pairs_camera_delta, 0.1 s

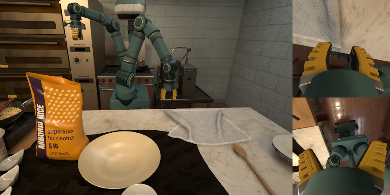R -483 -410 1150, -2 93 36, -8 -36 93, 87. L 140 3 1023, -2 93 36, -99 4 -15, 41. Camera 490, 2 -93 -36

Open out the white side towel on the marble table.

R: position x=+0 y=+0 z=-1 | L: position x=+4 y=+13 z=-22 rotation rx=-0.1 ry=+4.7 rz=+1.8 grip=-1
